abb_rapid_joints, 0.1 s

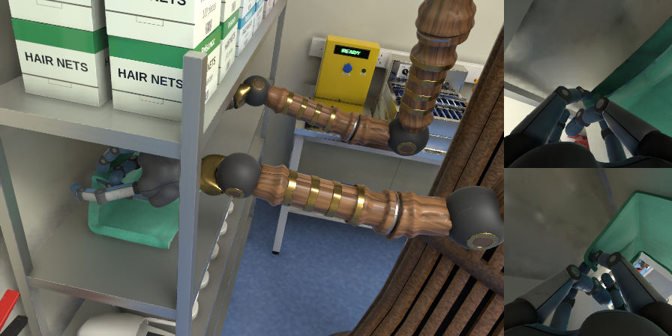R joints -5 -22 55 115 70 -39 -142, 493 -654 1109, 95 -24 -22, 24 97 0, 1, tips 0 34 122, 12 -1 179, 0 54 179, -5 0 174. L joints -68 28 28 71 11 -21 66, 672 -475 1112, 62 -75 -23, -77 -64 0, 18, tips 0 -34 122, 2 0 172, 0 -72 179, -14 0 181. Torso joints 575. Camera 857 203 1571, -54 -65 -54, -81 57 12
T_ROB_R: MoveAbsJ [-4.8,-22.0,55.0,115.4,70.0,-38.6,-142.4], vmax, fine, tool0;
T_ROB_R: g_MoveTo 0.5;
T_ROB_R: Set_thumb [0.0,34.3,121.8];
T_ROB_R: Set_index [12.3,-0.7,178.6];
T_ROB_R: Set_middle [0.0,54.4,179.0];
T_ROB_R: Set_ring [-5.0,0.1,173.6];
T_ROB_L: MoveAbsJ [-67.8,28.3,27.6,70.5,11.0,-20.7,65.5], vmax, fine, tool0;
T_ROB_L: g_MoveTo 18.3;
T_ROB_L: Set_thumb [0.0,-34.2,122.2];
T_ROB_L: Set_index [1.6,0.1,171.6];
T_ROB_L: Set_middle [0.0,-72.2,179.3];
T_ROB_L: Set_ring [-14.4,-0.1,181.2];
Set_torso [574.8];

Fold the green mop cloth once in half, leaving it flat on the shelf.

T_ROB_R: MoveAbsJ [-3.5,-25.2,52.4,117.0,69.9,-38.3,-141.2], vmax, fine, tool0;
T_ROB_R: g_MoveTo 1.0;
T_ROB_R: Set_thumb [0.0,34.3,121.7];
T_ROB_R: Set_index [-3.1,-0.4,169.2];
T_ROB_R: Set_middle [0.0,54.7,179.1];
T_ROB_R: Set_ring [0.6,-0.4,170.8];
T_ROB_L: MoveAbsJ [-70.2,25.7,29.6,74.7,8.8,-23.6,67.9], vmax, fine, tool0;
T_ROB_L: g_MoveTo 18.2;
T_ROB_L: Set_thumb [0.0,-34.8,122.5];
T_ROB_L: Set_index [-2.7,0.0,168.4];
T_ROB_L: Set_middle [0.0,-72.2,179.2];
T_ROB_L: Set_ring [-9.4,-0.1,178.9];
